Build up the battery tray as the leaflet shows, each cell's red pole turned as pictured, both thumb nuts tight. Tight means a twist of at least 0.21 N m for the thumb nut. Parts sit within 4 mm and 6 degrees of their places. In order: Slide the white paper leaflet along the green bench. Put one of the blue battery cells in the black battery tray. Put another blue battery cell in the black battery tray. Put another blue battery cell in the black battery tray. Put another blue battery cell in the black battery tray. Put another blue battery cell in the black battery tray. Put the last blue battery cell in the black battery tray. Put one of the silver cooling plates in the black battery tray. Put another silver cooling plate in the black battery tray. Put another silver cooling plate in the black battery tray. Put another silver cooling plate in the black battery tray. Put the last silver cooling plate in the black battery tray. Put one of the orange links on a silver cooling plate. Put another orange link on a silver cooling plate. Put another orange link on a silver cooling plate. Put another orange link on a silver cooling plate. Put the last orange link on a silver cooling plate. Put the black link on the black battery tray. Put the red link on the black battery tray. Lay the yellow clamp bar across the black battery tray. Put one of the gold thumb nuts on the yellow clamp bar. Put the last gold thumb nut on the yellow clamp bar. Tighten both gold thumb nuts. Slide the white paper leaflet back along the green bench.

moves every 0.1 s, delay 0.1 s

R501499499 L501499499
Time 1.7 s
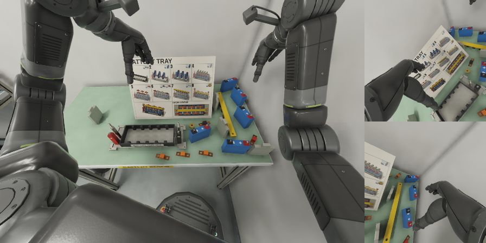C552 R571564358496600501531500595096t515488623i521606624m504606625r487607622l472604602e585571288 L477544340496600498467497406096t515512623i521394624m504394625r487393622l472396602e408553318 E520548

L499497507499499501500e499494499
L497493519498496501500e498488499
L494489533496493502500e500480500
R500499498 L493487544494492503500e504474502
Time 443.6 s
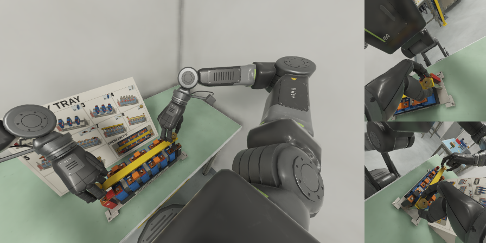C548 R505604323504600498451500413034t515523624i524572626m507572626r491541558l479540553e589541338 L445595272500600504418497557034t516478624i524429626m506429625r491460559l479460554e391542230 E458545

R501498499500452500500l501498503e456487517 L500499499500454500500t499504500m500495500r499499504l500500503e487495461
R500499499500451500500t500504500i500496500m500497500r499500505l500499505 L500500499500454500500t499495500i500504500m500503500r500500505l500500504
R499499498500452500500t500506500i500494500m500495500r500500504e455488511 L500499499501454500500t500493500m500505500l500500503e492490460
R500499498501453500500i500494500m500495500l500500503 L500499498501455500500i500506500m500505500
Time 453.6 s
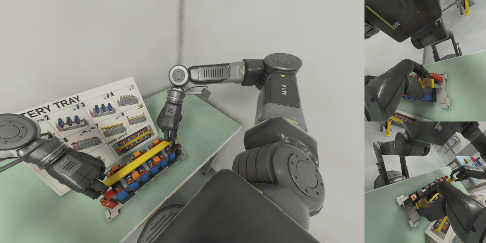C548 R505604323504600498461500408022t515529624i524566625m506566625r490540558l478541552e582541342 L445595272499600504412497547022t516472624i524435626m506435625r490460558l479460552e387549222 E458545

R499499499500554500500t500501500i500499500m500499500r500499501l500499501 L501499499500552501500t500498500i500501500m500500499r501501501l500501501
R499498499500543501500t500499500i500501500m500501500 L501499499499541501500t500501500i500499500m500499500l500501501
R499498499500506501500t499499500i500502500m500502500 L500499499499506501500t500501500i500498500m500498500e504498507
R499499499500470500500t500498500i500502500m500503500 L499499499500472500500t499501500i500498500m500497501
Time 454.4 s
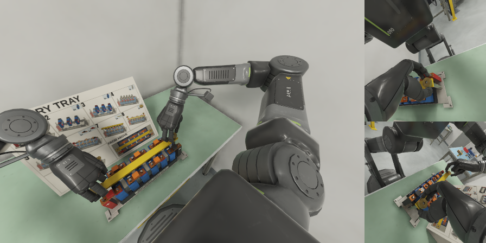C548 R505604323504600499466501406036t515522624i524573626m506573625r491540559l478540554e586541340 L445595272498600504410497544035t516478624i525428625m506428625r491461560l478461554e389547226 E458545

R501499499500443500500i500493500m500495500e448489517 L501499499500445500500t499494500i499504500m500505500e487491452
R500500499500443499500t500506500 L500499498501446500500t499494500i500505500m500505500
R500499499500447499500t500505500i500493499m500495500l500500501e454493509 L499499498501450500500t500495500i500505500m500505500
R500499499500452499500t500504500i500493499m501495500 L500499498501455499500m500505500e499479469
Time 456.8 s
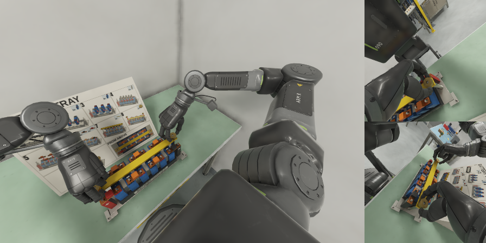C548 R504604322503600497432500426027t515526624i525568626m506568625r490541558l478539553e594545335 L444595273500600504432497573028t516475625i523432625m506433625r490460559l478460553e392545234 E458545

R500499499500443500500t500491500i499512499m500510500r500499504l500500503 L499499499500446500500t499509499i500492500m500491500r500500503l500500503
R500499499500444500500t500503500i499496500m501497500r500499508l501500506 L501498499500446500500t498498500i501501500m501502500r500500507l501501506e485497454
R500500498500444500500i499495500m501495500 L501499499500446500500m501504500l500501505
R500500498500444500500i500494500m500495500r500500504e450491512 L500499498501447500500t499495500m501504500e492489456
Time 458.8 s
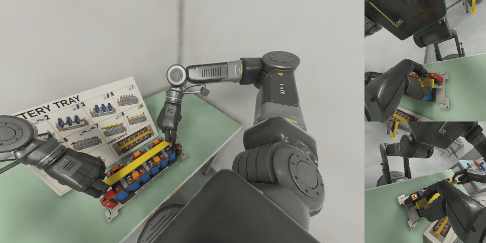C548 R505604323505600499468500405022t514529624i524566625m506566625r490541558l479540552e580540342 L445595272499600504409497541023t516473624i523434625m506435625r490460559l479460554e386549221 E458545

R500499499500555500500t500502500i500498500m500499500 L500499499500552501500t500498500i500501500m500501500r500500501l500501501e521491542
R500498498500545501500t500499500i500501500m500501500r500500501 L500499499501542501500t499500500i500499500m500499500l500501501
R500498498500506501500t499498500i500501500m500502500 L500499499500506501500t499501500i500498500m500498500
R499499498501467500500t500498500i500502500m500502500 L498500499500469501500t499501500i500498500m500497500e488499479
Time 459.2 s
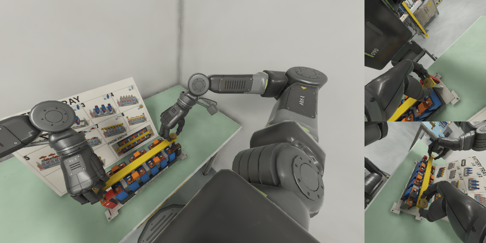C548 R504604321502600496416499445025t514527624i525567626m506568625r491541558l479540552e597546333 L444595274502600504451497587026t516475625i524434625m506435625r490460559l478461554e393548237 E458545

R498499499500448499500t500497500i500502500m500502500 L497501499500451500500t499501500i500497500m500496500
R498499499500445499500t500494500i499507500m500506500r500500502l500500502e453483525 L497500499500447500500t500505500i500494500m500493500r500500501l501500502e481497458
R499498498500445500500t501491500i499509499m500508500r500499503l500498503 L499499499500447500500t500508500i500491500m500491500r500500502l501501502
R501498498500445500500t501503500i499493499m500496500r499500507l500499507 L500498499501447501500t500495500i500504500m500504500r500500507l500500505e486493454
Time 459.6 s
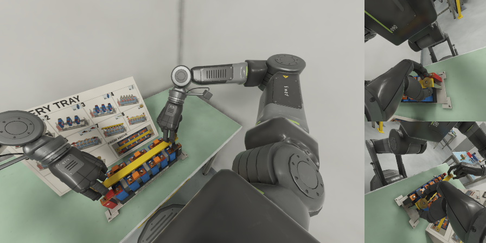C548 R505604323504600499473500404034t514523624i524572626m506572625r491541559l479540553e584541341 L446595272499600503407498537035t515478625i524429625m506429625r490460560l479461555e388548225 E458545

R501499498500445499500t501505500i500494499m500495500 L501499498501447501500t500493500i500504500m500504500r500500506
R501500499500445499500t500505500i500495500m500495500e451490511 L500499499501447500500e492487455
R500500499500449500500t500504500i500496500m500495500 L500500498501451499500t500494500i500505500m500505500
R500499499500453500500m500495500 L501499498501455500500t500500499e500475472
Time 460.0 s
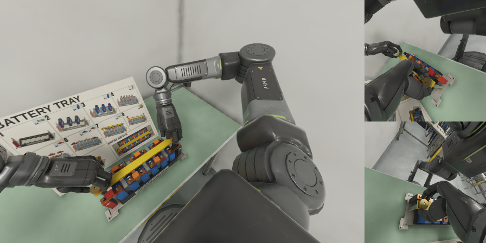C548 R505604326504600502549500413028t515525624i524568625m506569625r490541566l478539560e564537347 L448595272496600501407496464028t515474625i524431625m506431625r490460566l478461559e383544207 E458545

R500499499501468499500i500496500m500495500 L502498498501469500500i500505500
R500499500501486499500t500501500i499500500m500500499 L501498499501486499500t501496499i499500500m500501500
R500499500500497500500t500506499i499498499m500498499r500500499l501500499 Lt501490498i499501499m500503498r500500498l501500499
Rt500510497i499496498m500496498r500500497l501500497 L500499500t501486498i499503499m500505498r500500497l501500497
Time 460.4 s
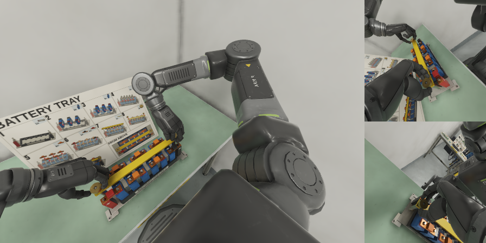C548 R504604326503600504578500438025t515526624i524566626m506567625r490541566l478539560e553536349 L449595272496600500426497433025t515474624i524434626m507433626r490460566l478461559e383537199 E458545

Rt500510497i499494498 Lt501487497
R501499500500514500500t500510498i499493499m500494498r500500497l501500497 L501499500500513501500i500504499m499505498r500500497e499511507
R501499500500533500500r500500497l501500498 L500499500500531501500r500500497l501499498
R501499500500546500500l501500498e534503495 L501499500500544500500l501499498
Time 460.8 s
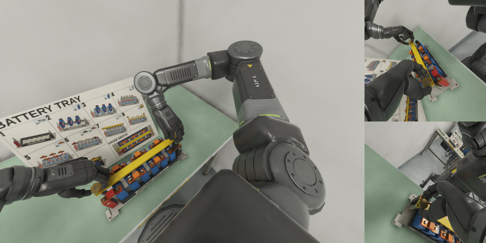C548 R504604326503600503569500427023t515528624i524566625m506566625r490541562l479539556e555536349 L449596272496600500418496443023t516471624i524434625m506433625r490460563l479461556e383540200 E458545

R501500500500552500500r500500497l500500498 L501499500501549500500t500490498i499505499r500500497l500499498
R500499499500554500500 L502499500501551499500
R500499499500554500500r500501497l500500498e548509486 L502499500500552500500t499490497r500499497l500500498
R500499499501554501500 L502499500500553500500
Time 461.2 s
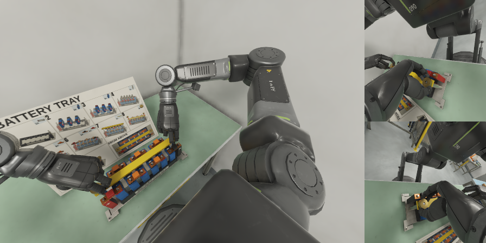C548 R505604324505600500501500400023t515528624i524565626m506566625r490540559l479539554e571538346 L446595271497600504400497509023t516472625i524434625m506434625r490460560l479460554e384547212 E458545

R501499500501553501500t501510497r500501498l500501498 L501499499500552500500t498489497r500499498l500499498e517501546
R500499499500554501500t500505499i500497499m500498499l500500499 L501499499500551500500t499494499i500502499m500502499l500500499
R500499499500554500500t500499500i500499500m500499500r500499501l500500501 L501499499500551501500t500500501i500499500m500499500r500501501l500500501e521497541
R500499499500530500500t500499500i500501500m500501500 L501499500499530501500t500501500
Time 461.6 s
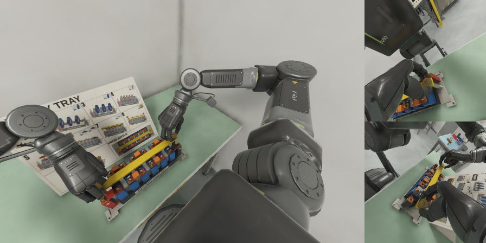C548 R505604322504600497430500428023t514527624i524566625m507566625r490541557l478540552e591544337 L444595273501600505433497574023t516473624i524434625m506434625r490459557l478459552e390548230 E458545

R500499499500489500500t500498500i499502500m500502500 L500499499499491501500t500501500i500498500m500498500
R499499500500458500500t500498500i499502500m500502500e468486519 L499500499500461500500t499501499i500498500m500497500
R498499498500447500500t500497500i500502500m500502500 L498500499500450500500t500501499i500497500m500496500e481499461
R499499498500445500500t501492500i500508499m500508499r500500502l500500502 L499499499500448500500t499508499i500492500m500491500r500500502l500500502
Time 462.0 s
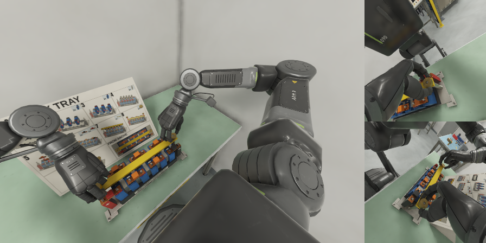C548 R505604323504600498446500416028t514525624i524569626m507569625r490540559l478540553e591543337 L445595273499600504421497561028t516475625i524432625m506432625r490460559l478459553e390548231 E458545

R501499498500446500500t501491500i500510499m500508500r500500504l500500503e450488520 L500498498500449500500t499509500i500492500e485495456
R501499499500446500500t501505500i500494500m500495500r500500507l501499506 L501499498500448500500t499495500i500505500m501504500r500500507l500501506
R500499499500446499500t500506500i500496500m500496500e450490513 L500499498501448500500t499494500i500505500m501504500e490490454
R500499499500448499500m500495500 L500499499501451500500i500505500m500504500
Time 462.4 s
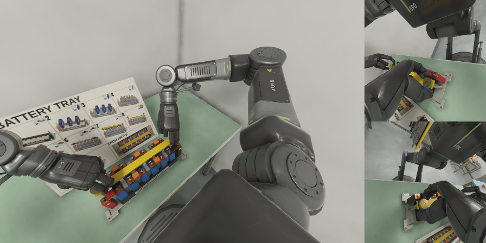C548 R505604325504600501522500402035t515522624i524572626m507572625r490540564l479539558e571538345 L447596272496600502401496491035t515478624i524429626m506428625r491460564l478460557e384547213 E458545

R500499499501452500500t500505500i500495500m500495500e461493505 L500498499501455500500t500496500i500506500m500504500e498481469
R500499499500458500500i500495500 L501498499501460499500i500505500e500476475
R500500499500475500500m500495500 L502497498501476499500t500497500i500506500m500504500
R501500499t500501500i500499500m500499500 Lt500502500i500501499m500504500
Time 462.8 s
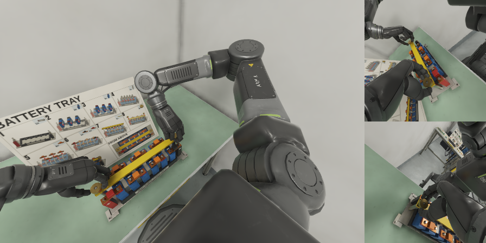C548 R504604326503600503576500435025t516527625i524567626m506567626r490540566l479539560e556535348 L449595272496600500424497435026t515474624i524434626m506433625r490460566l478461560e383539200 E458545

Rt499506498i499497499m500498499r500500499l500501499 Lm500502500
Rt499510497i499495499m500496498r500500497l500500498 Lt501495499i499503499m500501500r500500499
Rt499511497l501500497 Lt501489498i499506499m500502499r500500498l501500498
Rt500508498i500496499r500500497l501500497 Lt501490498r500500497
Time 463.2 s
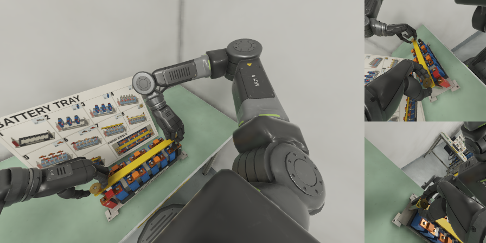C548 R504604326502600503578500437024t516528624i523566625m506567625r490540564l479539558e554535348 L450595272496600500426497433025t515475624i524435625m506434625r490460566l478461560e383537199 E458545

R500499499500513500500r500500497 L500500500500512500500m500503498r500500497l501500497e499512506
R500499499500532500500r500500497l500500497 L500500500500530501500r500500497
R500499500500546500500r500500497e534505496 L500500499500543501500t500491498i499506498r500500497l500500498
R501499500500553500500 L500500499500549500500t499490498i499507498m500503499r500500497l500500498
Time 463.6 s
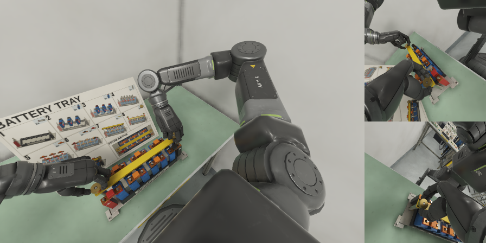C548 R505604326504600503556500417023t514528624i524566625m507566625r490540561l479539555e558536348 L448595272496600501410497456023t516473624i524435625m506435624r491460562l479460556e383542202 E458545

R501499500500555500500r500501497l500501498e547507489 L501499499500550500500t499489498i499508498m500504499r500500497l500500498
R500499499500555500500t503508498 L501499499500551500500r500500497l500499498
R500499499501555501500t504509498i499496499m499494498 L500500499500552500500l500499498
R500498499501555501500t505510498i498495499r500501498l500501499 L500500499500552500500
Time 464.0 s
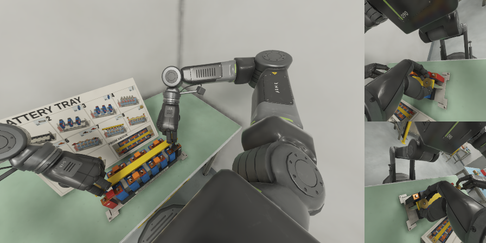C548 R505605324505600499481500402023t513528624i525566625m507567625r490541558l479540553e576540344 L446596272498600504404497527023t516473625i524436625m506435624r491460559l479460554e385548217 E458545

R500498499500545501500l500501499 L500499499500542500500t498489497m500503499r499499499l500499498
R500498498499525500500t507510498i498493498r499501499 L500500499499523501500
Rr499501499l500501499 L500500499500508501500t495489497r499499499e504496509
R499499499501502500500e502498499 L499500499500503501500e501495504
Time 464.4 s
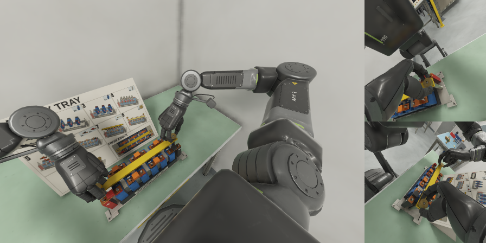C548 R504605322504600497434500425022t513528624i524566625m506566625r490542556l478541552e591544337 L444596273500600504427497568023t519473625i524435626m506436624r490459557l478459552e390550231 E458545

Lt493489497r500499499
hold
R499499500
Lt493489497r500498499
hold
R499499500500506500500 L501499500500505499500
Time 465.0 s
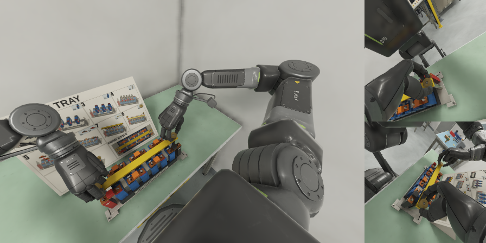C548 R505604322504600497434500425022t513528624i524566625m506566625r490542556l478542551e592543336 L444595273500600504428497569023t518473625i524435626m506435625r490458556l478459551e391548232 E458545

R499499500500517500500 L501499499500516499500
R500499500500522501500t507511498m500496499r500501500 L501499499500522500500
R501499499500516501500 L502499500500517500500
R501499498500508500500 L501500499500509500500
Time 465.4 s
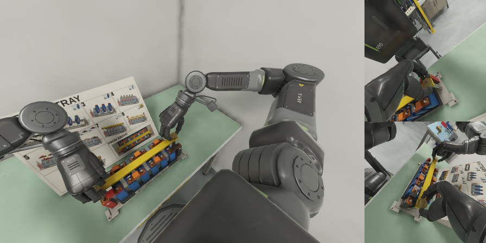C548 R505604322503600497421500438022t514528624i524566625m506564624r490542556l478542551e596545334 L444595273501600504441498581022t515473624i524436625m506435625r490457556l478459551e393548235 E458545

R500499498500504499500 L500500499501504500500
Lm500502500
hold
Rt508511497m500498499
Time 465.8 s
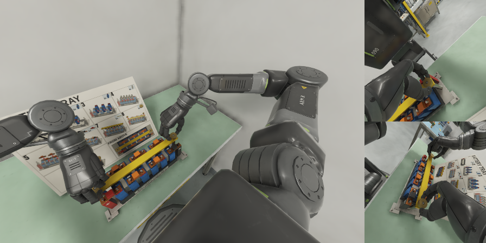C548 R504604322503600496417500445021t513529624i524567625m506564625r490543556l478542551e597546333 L444595274501600504448497585022t515473624i524435626m506435625r490457556l478459551e394549237 E458545

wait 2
L500500499500481500500t498494499i499505499m500501500e493498487
L500500499500461500500t500499500i500501500m500501500
L500500499500452500500t501501500i500499500m500499500e482499463
L501500499500450500500t502502500i500498500m500499500
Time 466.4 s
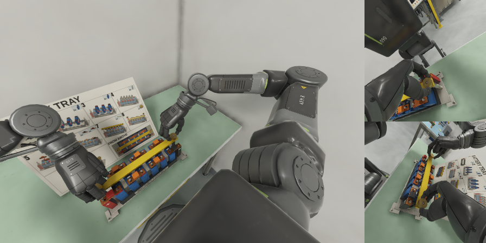C548 R504604322503600496417500445021t513529624i524567625m506564624r490543556l478542551e597546333 L445595273499600504422497562024t512473625i525435626m506434625r490457556l478459551e391549231 E458545

L500499498500450500500t502502500i500498500m500498500
L499499498501450500500t501498500i499502500m500503500r500503510l501502508e487495455
L499499498501450500500t501498500m500505500
L499499498501451499500e493486458
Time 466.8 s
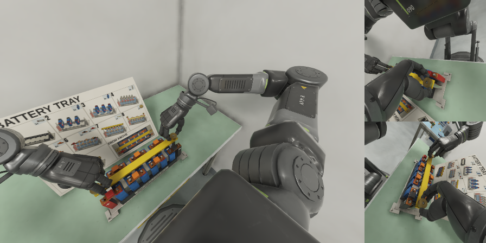C548 R504604322503600496417500445021t513529624i524567625m506564624r490543556l478542551e597546333 L447596272496600502400496496026t514475625i524434626m506435625r490459561l479460555e384548214 E458545

Ri498491498m500498500 L500499498501454499500t501496499i499503499m500501499
L499499498500456500500t501491498i499505498m500503498r500500499l500500499e499480473
L500499498500469499500t502487497i499506498m500505497r500500497l500500497
L500498499501486499500t502487497i499506498m500506497e502490494
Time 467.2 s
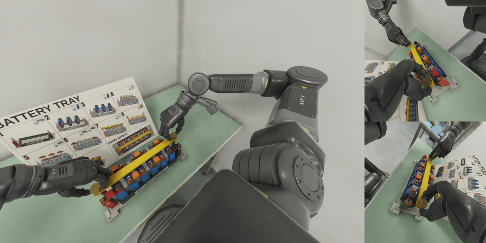C548 R504604322503600496417500445021t513529624i524567625m506564625r490543556l478542551e597545333 L449595272496600500423496437023t513474624i524436625m506435625r490460565l479461559e383541200 E458545

R500499498 Lr500500497l501500497
Lt505488497i499505499r500500497
Ll501499498
L500498500500513501500r500500497l500500498e498515506
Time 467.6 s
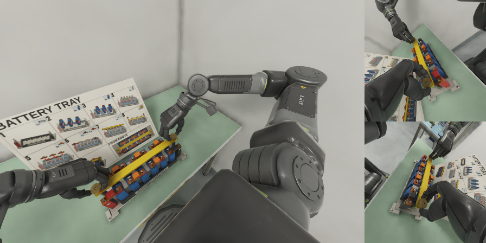C548 R504605322503600496417500445022t513529624i523566626m506564625r490543556l478542551e597546333 L449596272496600500427497432023t512473624i524436625m507435625r490460561l479461555e383539199 E458545

L500499499500530501500e498531515
L499499499500542500500m499506498r500499497l500500498
L500499498500549499500
L501499498500552500500t497489498i499508498l500499498
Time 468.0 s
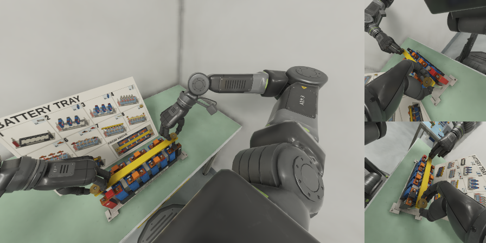C548 R504604322503600496417500445022t513529624i523566626m506564625r490543556l478542551e597546333 L447596272496600502405497470022t519472624i524434626m506436625r490460558l479460553e382547204 E458545

L501499497500554500500
L500499497500554500500t493489497m501504499r499499499l500499499e514503547
L500499499500553500500e517496546
L500499498500545500500t493489497r500499499l500499499e517491539
